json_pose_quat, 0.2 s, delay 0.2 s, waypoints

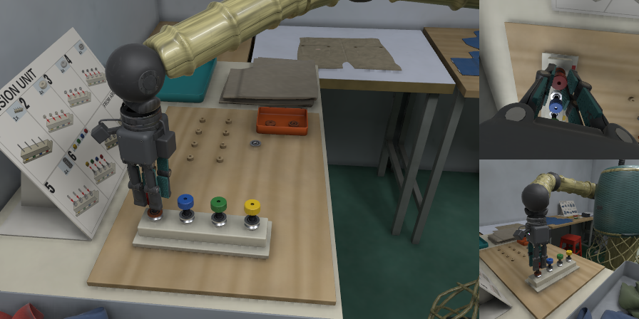R 791 354 910, 1 0 -100, 15 -99 0, 23. Base. Camera 374 843 1426, 36 -73 -58, -90 -44 0
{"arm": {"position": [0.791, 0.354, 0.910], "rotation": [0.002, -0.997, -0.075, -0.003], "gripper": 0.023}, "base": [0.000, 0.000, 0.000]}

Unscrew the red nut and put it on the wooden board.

{"arm": {"position": [0.790, 0.354, 0.909], "rotation": [0.002, -0.979, -0.202, -0.003], "gripper": 0.018}}
